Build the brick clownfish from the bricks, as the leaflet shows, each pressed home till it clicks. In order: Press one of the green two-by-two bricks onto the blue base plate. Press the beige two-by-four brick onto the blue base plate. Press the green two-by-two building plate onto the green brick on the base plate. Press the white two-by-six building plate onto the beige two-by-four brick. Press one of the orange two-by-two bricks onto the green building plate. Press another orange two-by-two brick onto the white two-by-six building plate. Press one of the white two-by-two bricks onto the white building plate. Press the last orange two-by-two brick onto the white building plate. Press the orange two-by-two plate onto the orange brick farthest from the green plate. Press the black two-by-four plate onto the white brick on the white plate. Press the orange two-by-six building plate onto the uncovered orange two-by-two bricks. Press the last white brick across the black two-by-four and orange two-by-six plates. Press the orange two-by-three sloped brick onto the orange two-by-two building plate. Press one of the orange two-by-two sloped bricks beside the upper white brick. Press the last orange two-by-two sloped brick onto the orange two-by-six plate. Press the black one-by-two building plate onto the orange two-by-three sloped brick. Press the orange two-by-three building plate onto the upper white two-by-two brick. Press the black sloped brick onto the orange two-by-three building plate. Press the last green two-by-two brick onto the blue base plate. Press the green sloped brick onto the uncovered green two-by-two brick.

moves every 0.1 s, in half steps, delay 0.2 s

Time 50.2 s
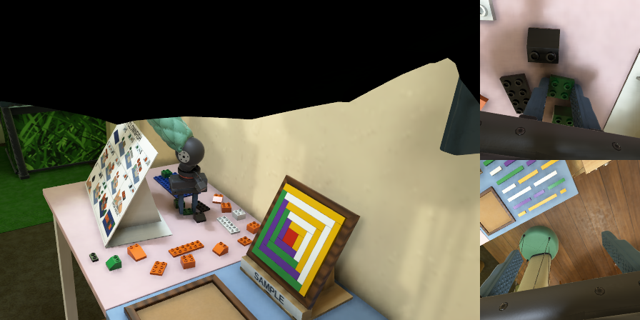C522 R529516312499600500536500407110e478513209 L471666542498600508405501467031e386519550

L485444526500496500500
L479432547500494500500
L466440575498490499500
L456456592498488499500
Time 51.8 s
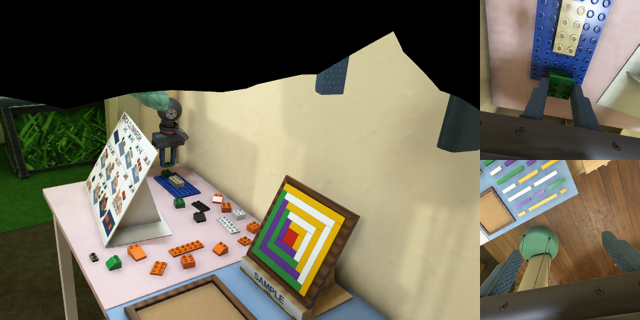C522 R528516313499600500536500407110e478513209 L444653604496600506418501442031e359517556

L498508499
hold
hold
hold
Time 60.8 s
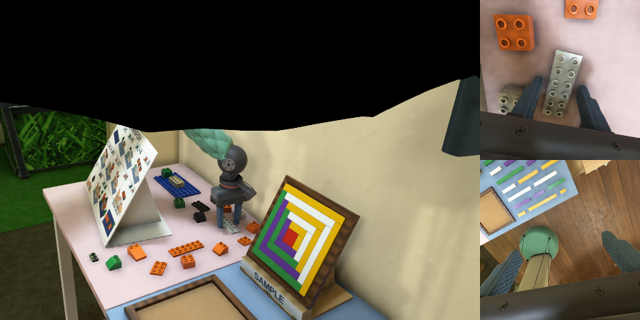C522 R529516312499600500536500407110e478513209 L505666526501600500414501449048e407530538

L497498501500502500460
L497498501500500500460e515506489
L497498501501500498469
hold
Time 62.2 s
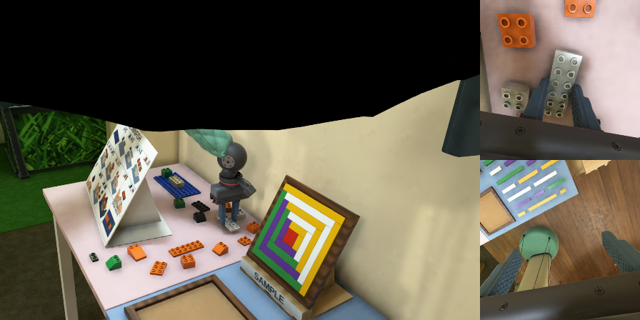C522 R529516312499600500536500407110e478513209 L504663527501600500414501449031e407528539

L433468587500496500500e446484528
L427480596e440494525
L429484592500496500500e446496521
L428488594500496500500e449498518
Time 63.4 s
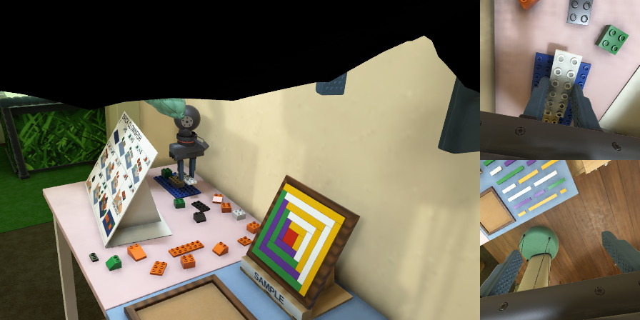C522 R528516313499600500536500407110e478513209 L464652579501600500418501442031e368518555

L467520540e510518496
L484522517
L494518504
hold
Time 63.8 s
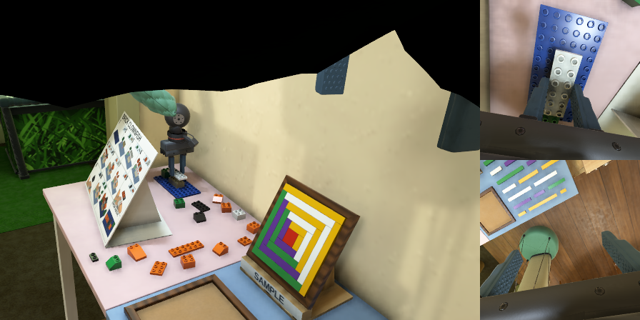C522 R528516313499600500536500407110e478513209 L455656590501600500419501441031e363519555

L499500497
hold
hold
hold
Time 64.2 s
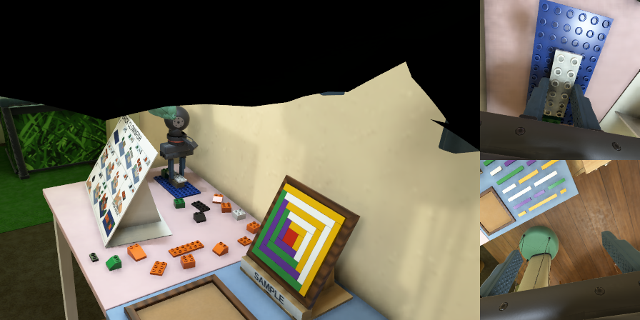C522 R529516313499600500536500407110e478513209 L455658590501600500419501441031e364521555

hold
L499496497
L500494496
hold
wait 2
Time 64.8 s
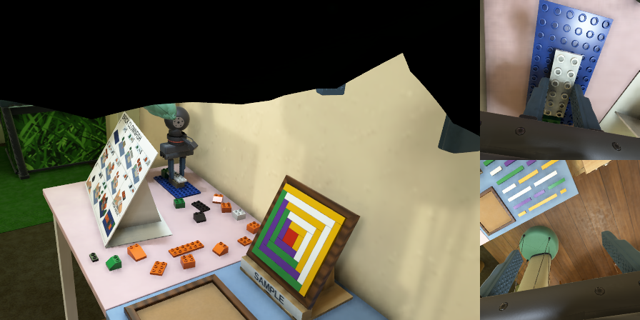C522 R529516313499600500536500407110e478513209 L455658590501600500419501441031e364521555

L498500499
L498504499
L499506497
L499504497
hold
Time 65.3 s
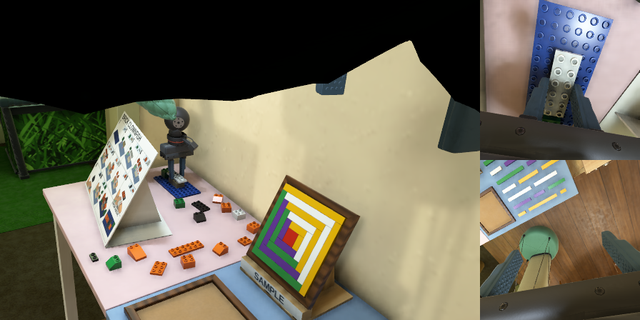C522 R528516313499600500536500407110e478513209 L455658590501600500419501441031e364521555

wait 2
L498500499
L498504499
L496508499
L497512497
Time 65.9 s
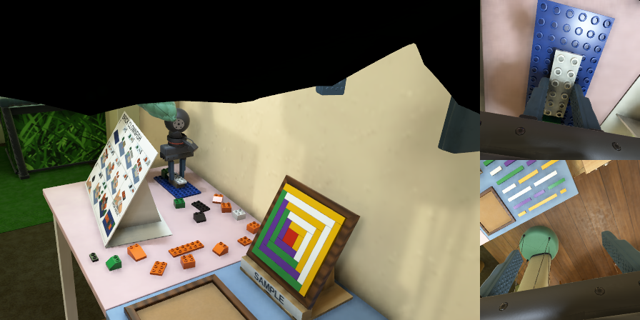C522 R528516313499600500536500407110e478513209 L455659590501600500419501441031e365522555

L496518499
L496522499
L496522499
L496520499
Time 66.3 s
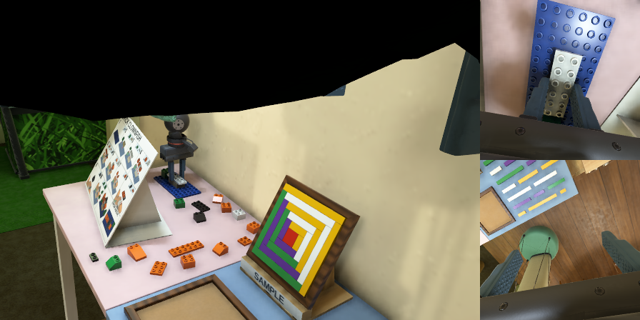C522 R528516312499600500536500407110e478513210 L455660590502600500419502441031e365523554

hold
hold
L496514499
L496508499
L497504497
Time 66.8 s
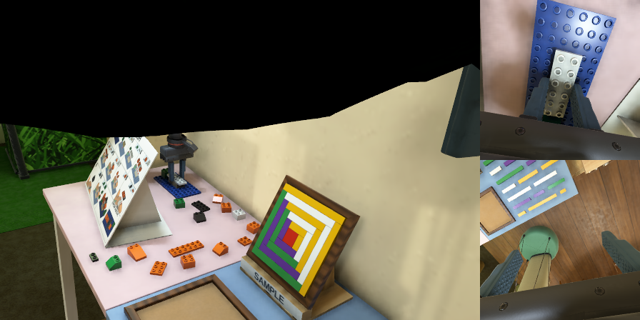C522 R529516312499600500536501407110e478513210 L455660590502600500419501441031e365523554

L497502497
hold
hold
hold
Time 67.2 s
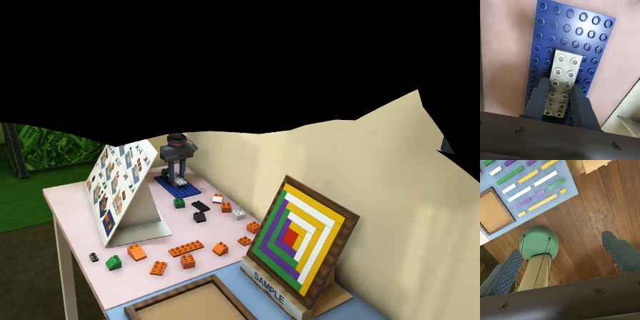C522 R529516313499600500536500407110e478513210 L455660590502600500419501441031e365523554

hold
L499496497500500500500
hold
L498496499
hold
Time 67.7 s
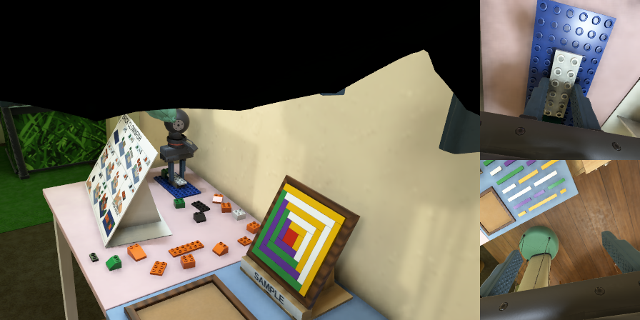C522 R529516313499600500536500407110e478513209 L455660590502600500419502441031e365523554

L498496499500500500514
hold
hold
hold
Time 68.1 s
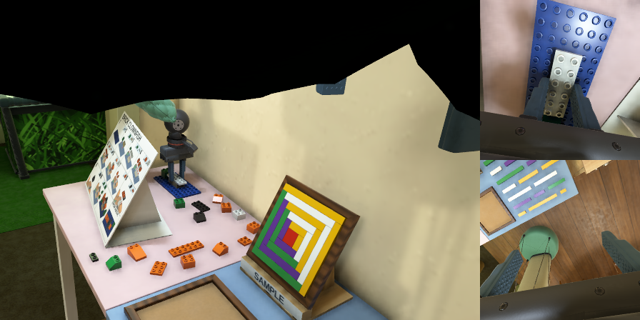C522 R528516313499600500536500407110e478513209 L455660590502600500419501441031e364523554

L499496497
L497488497
L498478495500502500503
L503466477
L512462453
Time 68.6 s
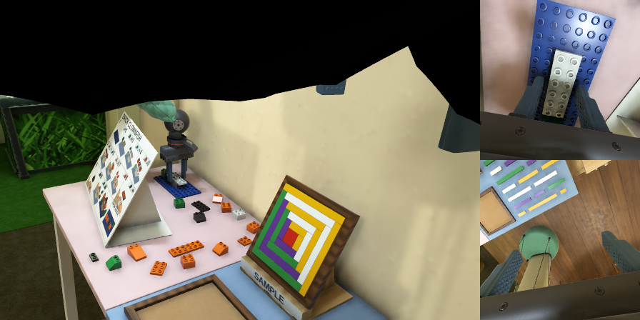C522 R529516313499600500536500407110e478513209 L455660590501600500419501441045e364523555

L522468423502502501500e517484500
L528478403502504501500e529488499
L535484391502504501500e532494496
L535488391501504503500e537500493
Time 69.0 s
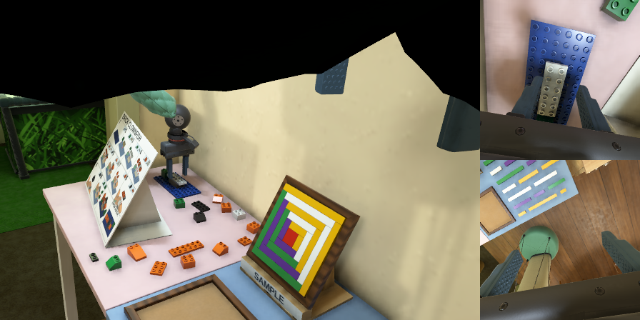C522 R528515313499600500536500407110e478513209 L457654582501600501418502442048e362518556

L536490389501506503500e544502492
L533492390502506501500e547504491
L530494387502506501500e549504490
L529496391502508501500e555506487
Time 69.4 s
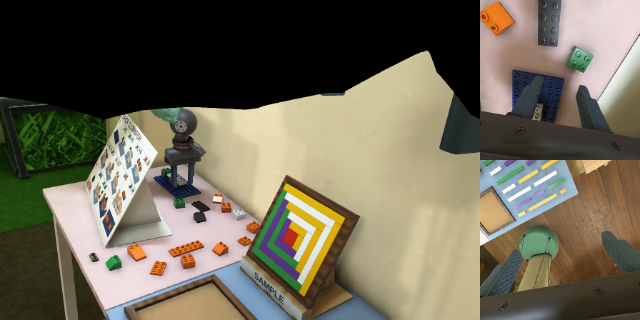C522 R529516313499600500536500407110e478513209 L465651560500600502416502445048e367516555

L531498390501508503500e562510484
L537496392501508503500e573512480
L537498392502508501500e574512478
L536498389502508501500e577512475
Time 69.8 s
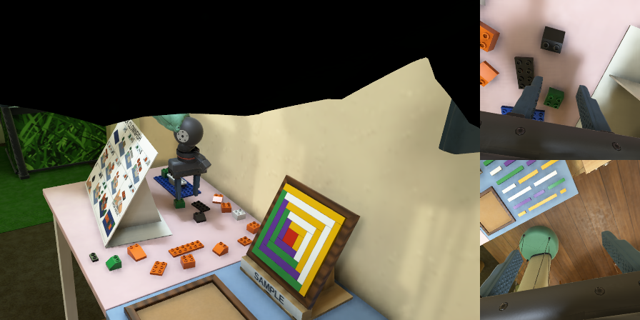C522 R528516313499600500536500407110e478513209 L472651537500600504414502450048e375516553

L532498388502506501500
L529496391504506501500
L523496389504506501500
L518496386502506501500e574512467
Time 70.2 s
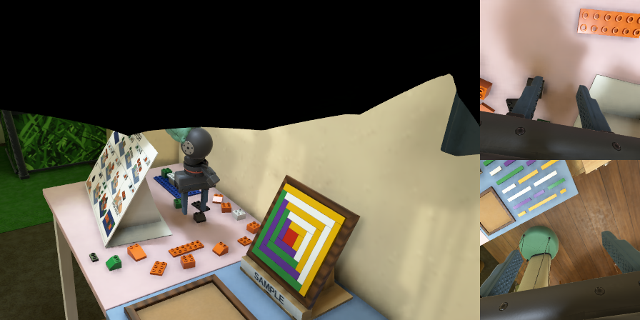C522 R529516312499600500536500407110e478513209 L480651515499600505411502454048e388518549

L507496386499506502500
L495496390499506502500
L481510402
L476524421500502500500
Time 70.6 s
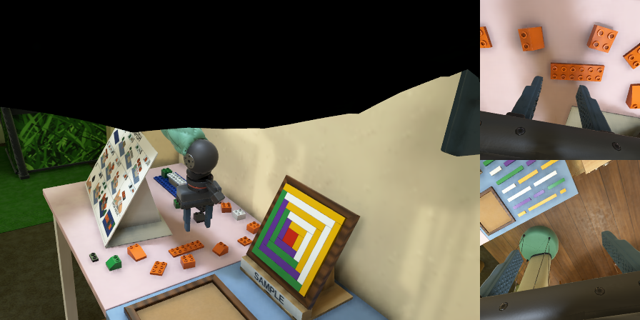C522 R529516312499600500536500407110e478513209 L484650492498600507409502458048e401520544

L482530449e536528474
L490526477
L495518496500500500500
hold
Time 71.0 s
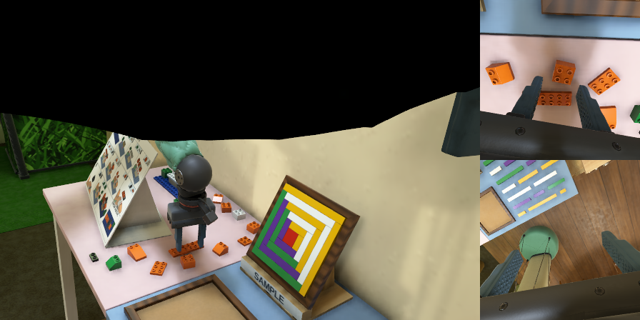C522 R529516312499600500536500407110e478513209 L481654475498600508408501460048e407525540

hold
hold
hold
hold
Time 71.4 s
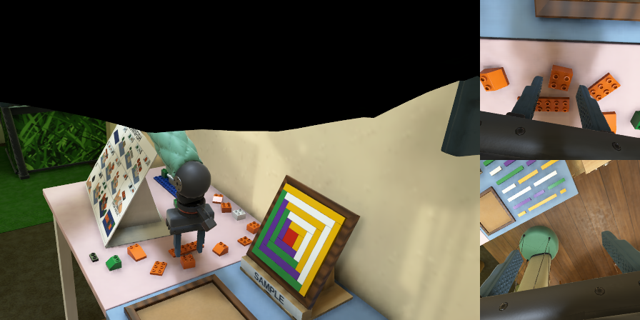C522 R529516312499600500536500407110e478513209 L480657474498600508408501460048e408526539

hold
L497498503
hold
L497498503
hold
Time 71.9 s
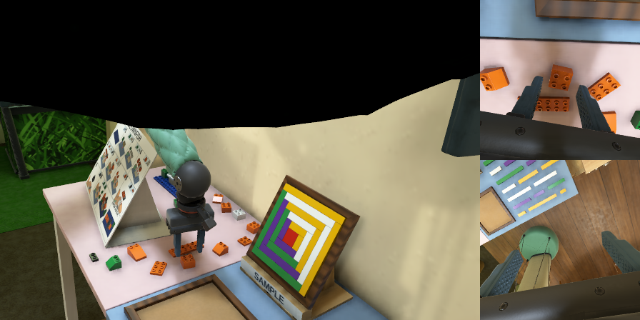C522 R529516312499600500536500407110e478513209 L480657474498600508408501460048e408526539

hold
L496510500
L496520500
L496530500
L499530502
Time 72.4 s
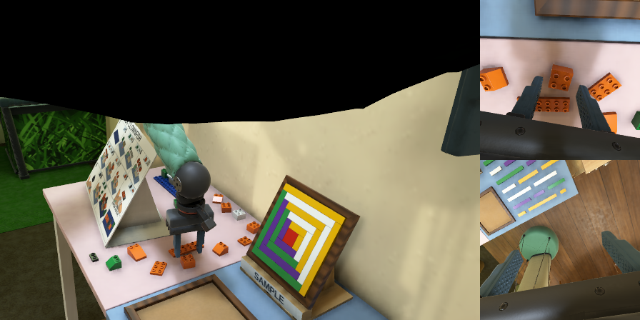C522 R529516312499600500536500407110e478513209 L480658474498600508408501460048e408526539

L497524501
L499514502
L499504502
hold
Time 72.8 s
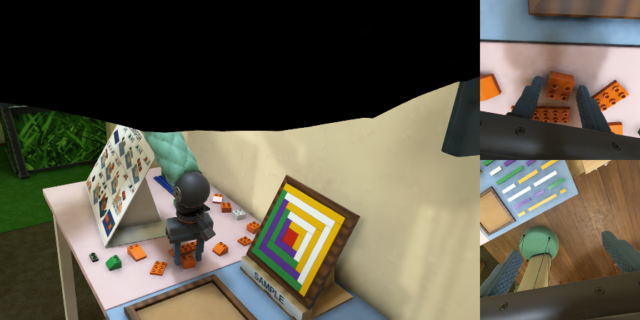C522 R529516312499600500536500407110e478513209 L480664475498600508408501460048e409530537

hold
L497498501500500500460
L497498501500500500460
L497498501500500500460
L497498501500500500461
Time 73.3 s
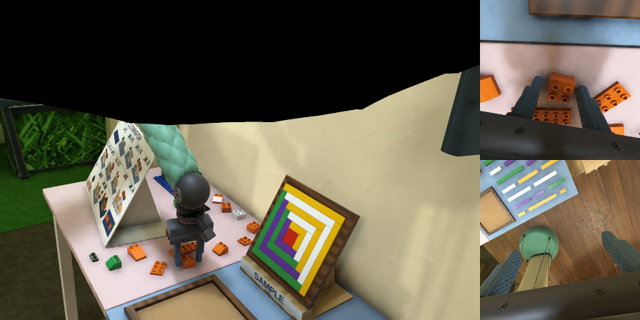C522 R529516312499600500536500407110e478513209 L480665475498600508408501460048e409531537

hold
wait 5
L497482501
L497466503501498498500
L501448520501494498500e493470512
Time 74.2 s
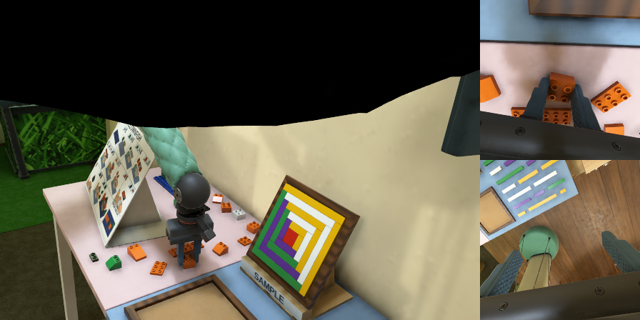C522 R529516312499600500536500407110e478513209 L480665475497600508408501460030e409531537

L503440540500488500500e484464517
L508448572498482499500e471466523
L506468593498476499500
L497486609498468499500
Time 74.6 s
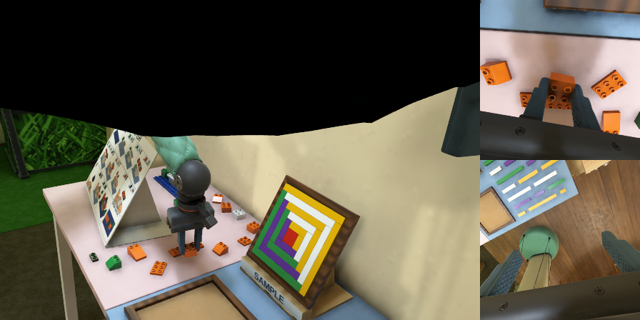C522 R529516312499600500536500407110e478513209 L481656478498600508410502456030e406525540

L489490618499462497500
L476492613499460497500e445494523
L465490613499456497500e444492523
L464488611501452498500e447492520
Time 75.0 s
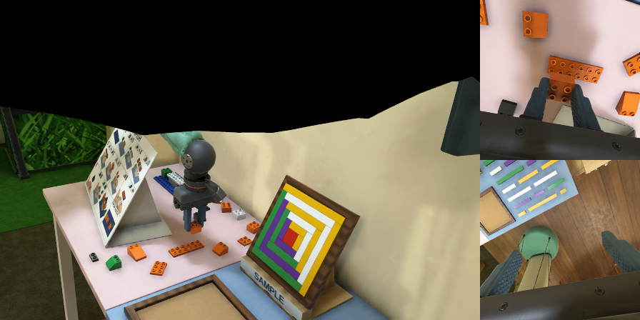C522 R529516312499600500536500407110e478513209 L481652499497600506421502438030e394522546

L464490611500448500500e446498517
L464492611498448499500e449502514
L461494607498446499500e454500512
L457496606500446500500e460500510
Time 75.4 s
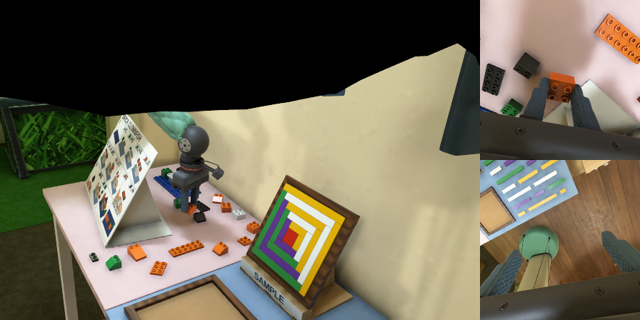C522 R528516312499600500536500407110e478513209 L474650522496600505447502415030e380519552

L457494608500444500500e462500508
L458494604500446500500e467500506
L459490607500446500500e474500505
L458490610499448502500
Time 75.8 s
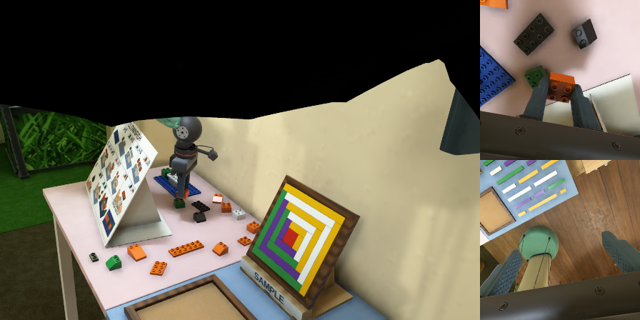C522 R529516313499600500536500407110e478513209 L466649544495600502483501401030e368518555

L459490608499452502500
L458492610501454503500
L460490611502456501500e496506500
L459496608502460501500e503508499
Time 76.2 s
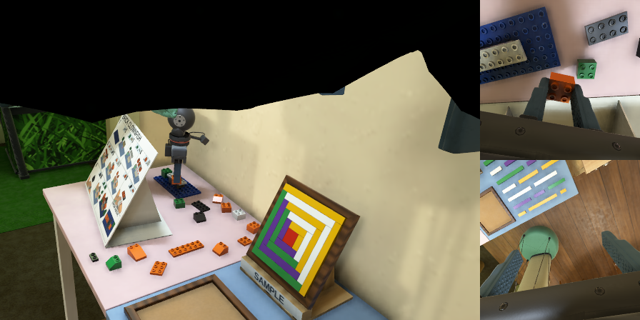C522 R528516313499600500536500407110e478513209 L458648566494600499520500402030e360517556

L460498605502464501500e510514497
L460504598501472503500e519518495
L465506592499478502500
L474514571500484500500
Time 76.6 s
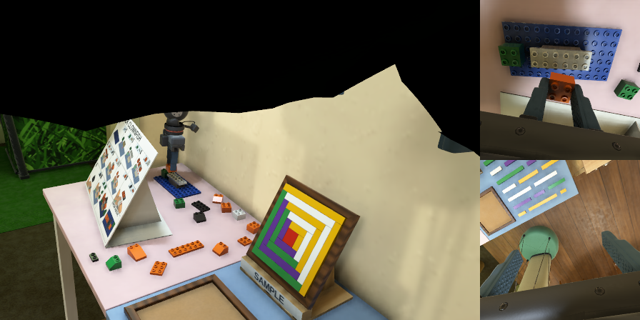C522 R528516313499600500536500407110e478513209 L450648589493600497547501412030e357518556

L477520551502490501500
L488520525
L493516506502498501500
L499508497
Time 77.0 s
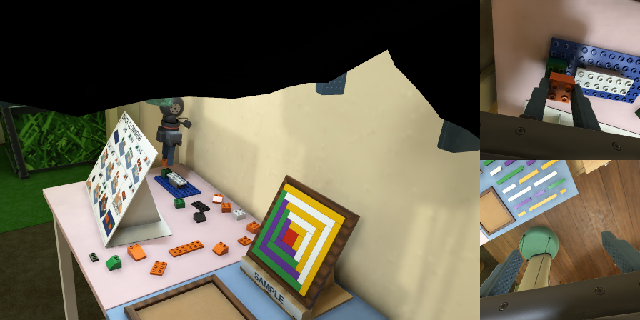C522 R528516313499600500536500407110e478513209 L444651605493600496558501419030e359522555

hold
hold
hold
hold
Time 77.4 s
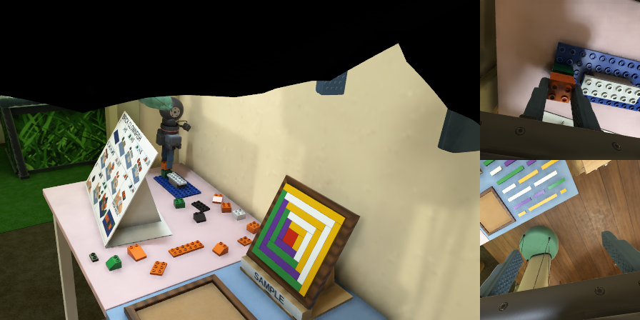C522 R528516313499600500536500407110e478513209 L443654606493600497559502419030e360524555

hold
L500494496
hold
L498494495
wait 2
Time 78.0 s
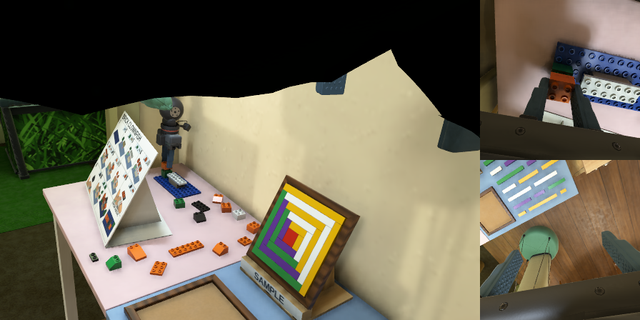C522 R528516313499600500536500407110e478513209 L443654606493600497559502419030e360524555

L499498497
L499502497
L499504497
L499504497
hold
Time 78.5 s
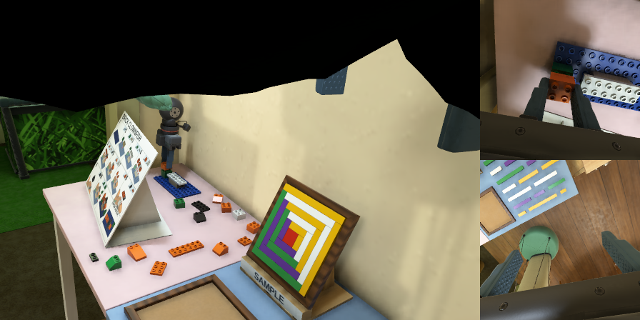C522 R528516313499600500536500407110e478513209 L443655606493600497559502419030e360524555

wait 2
L499494497
L499492497
hold
L498494499
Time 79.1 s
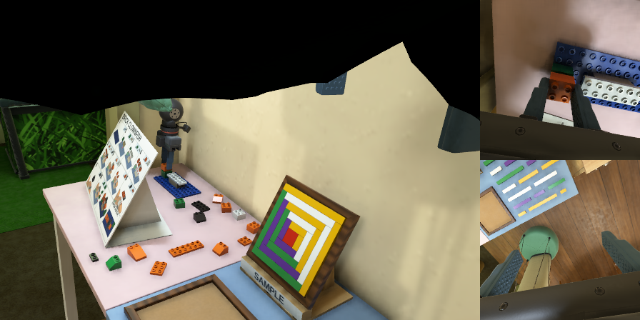C522 R528516313499600500536500407110e478513209 L443656606493600497559502419030e361525555

L498498499
L499500497
L500500496
L499498497
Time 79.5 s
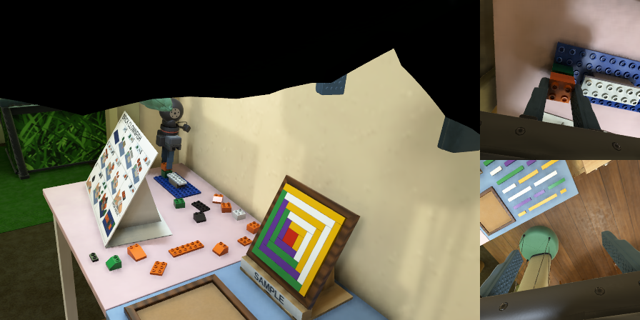C522 R528516313499600500536500407110e478513209 L443655606493600497559502419030e360525555

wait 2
L499498497
L499500497
L499506497
L499510497
L499512497
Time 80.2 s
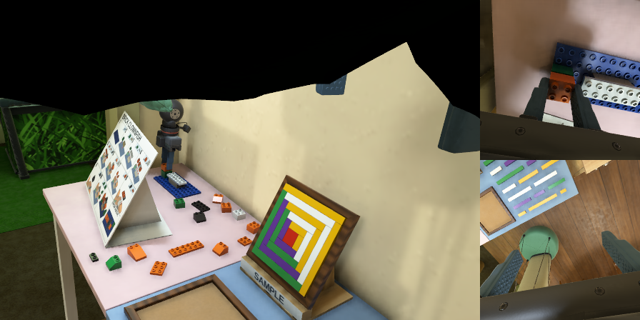C522 R528516313499600500536500407110e478513209 L443656606492600497559502419030e361525555

L499514497
hold
hold
L499506497
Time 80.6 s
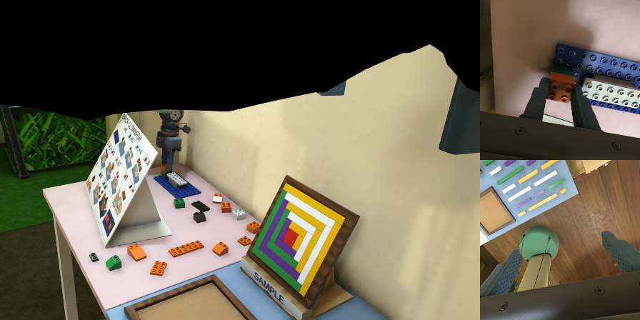C522 R528516312499600500536500407110e478513210 L443657606492600497559502419030e362526554

L499502497
L499500497
hold
hold
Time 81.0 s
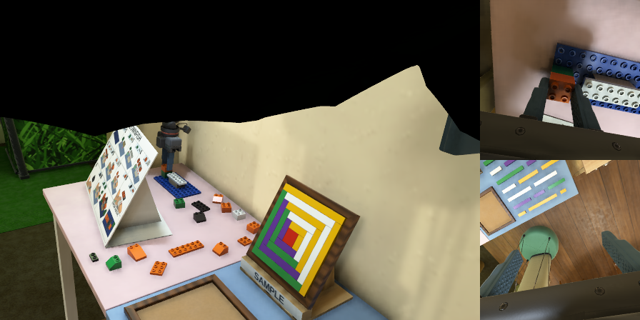C522 R529516313499600500536500407110e478513210 L444657606493600497559502419030e362526554

hold
L499496497
hold
hold
hold
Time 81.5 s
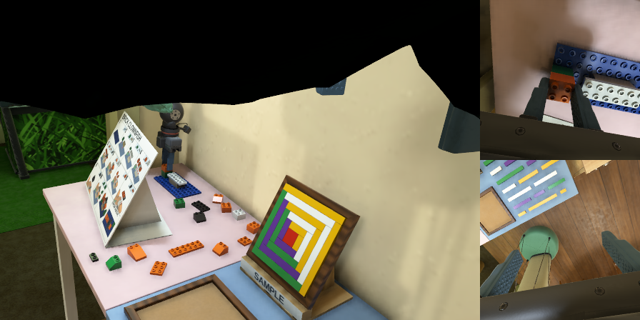C522 R528516313499600500536500407110e478513209 L444657606493600497559502419030e361526554

L497496497500500500515
hold
hold
hold
L499490497
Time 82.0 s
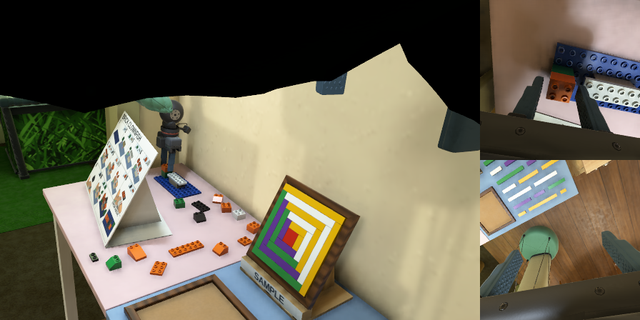C522 R528516313499600500536500407110e478513209 L443657606493600496559501419045e361526554

L498480499
L501470496
L510462487501502498505
L527462470501504496500
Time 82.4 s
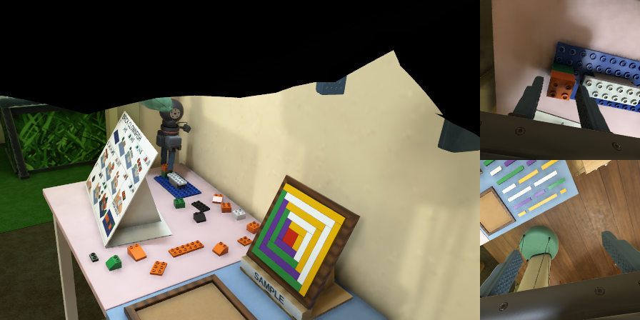C522 R528516313499600500536500407110e478513209 L443655606492600496559501419045e360525555

L547470448500508494497
L569478431502512490500e531496497
L576486423503516488500e536498495
L580492418503518486500e539506494
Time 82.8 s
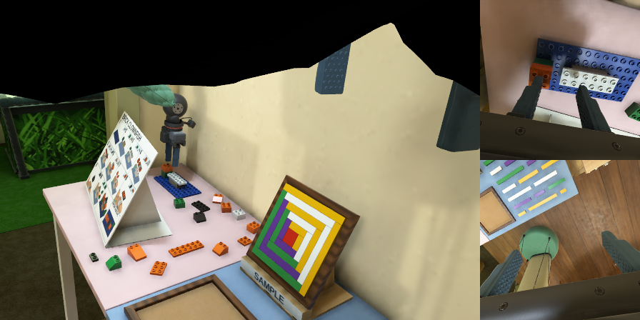C522 R528515313499600500536500407110e478513209 L451649598496600497555500417047e358522555

L580500420504520484500e540514492
L582502419507522483500e547510491
L581500421507524483500
L582500419507524481500
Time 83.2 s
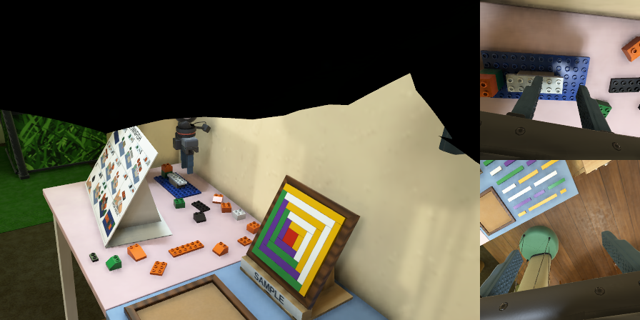C522 R529516313499600500536500407110e478513209 L467649583505600500544498410047e363521555

L580504420507522483500
L580506418509520484500e561518483
L581510421508518486500e573518480
L576514425507516488500
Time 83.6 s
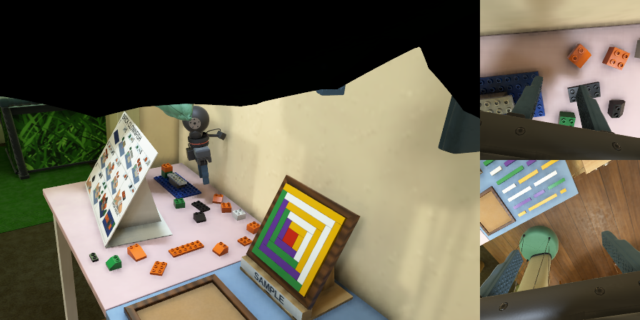C522 R528516313499600500536500407110e478513209 L484650566517598503528498404047e370523554

L563518435504512491500
L549520447502508494500
L530520469
L512516486501502498500
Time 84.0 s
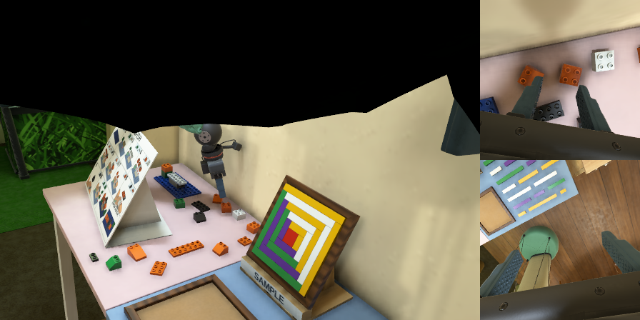C522 R529516313499600500537500407110e478513209 L499654552525597505518501402047e381526550

hold
hold
hold
hold
